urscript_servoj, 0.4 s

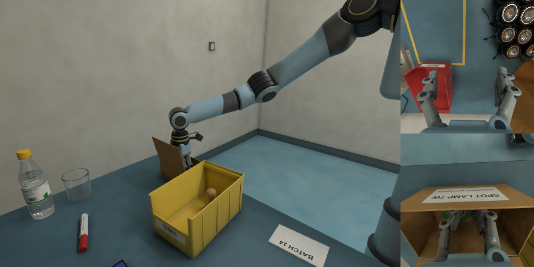R joints 26 43 41 39 -77 -32, 408 -649 14, 0 0 -100, 0 100 0, 15. L joints 51 0 61 0 -111 0, 615 241 214, 0 0 -100, 0 100 0, 104. Torso joints 513. Camera 879 -57 473, -65 -67 -36, -71 70 -2
servoj([0.4581, 0.7432, 0.7138, 0.6786, -1.3449, -0.5519]) # right
rq_move(219) # right
servoj([0.8970, -0.0005, 1.0607, -0.0007, -1.9398, -0.0010]) # left
rq_move(0) # left
set_torso([0.513])

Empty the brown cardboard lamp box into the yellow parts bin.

servoj([0.4319, 0.7598, 0.7758, 0.6973, -1.3780, -0.5242]) # right
rq_move(232) # right
servoj([0.8963, -0.0004, 1.0623, -0.0005, -1.9406, -0.0010]) # left
